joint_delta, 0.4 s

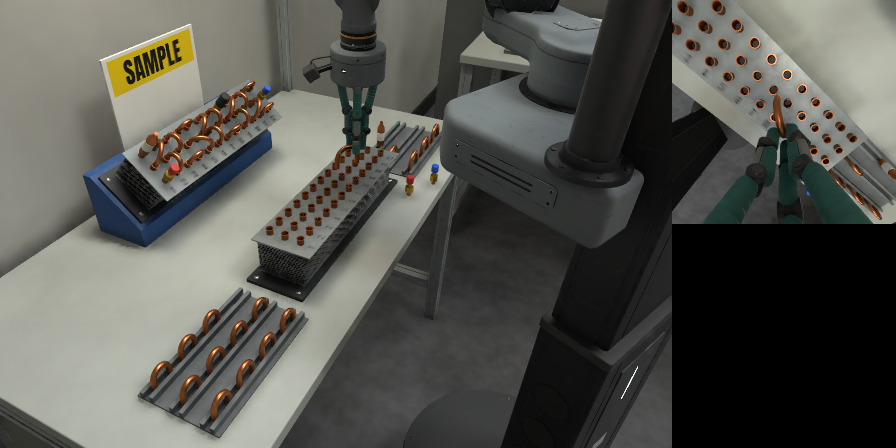R joints 19 -50 38 137 -8 7 105, 435 80 170, 1 -1 -100, 94 35 0, 11. Torso joints 871. Base. Camera -292 692 678, 64 -49 -60, -61 -79 0

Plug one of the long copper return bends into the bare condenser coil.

R455381500485565518680489 T498 B500500500
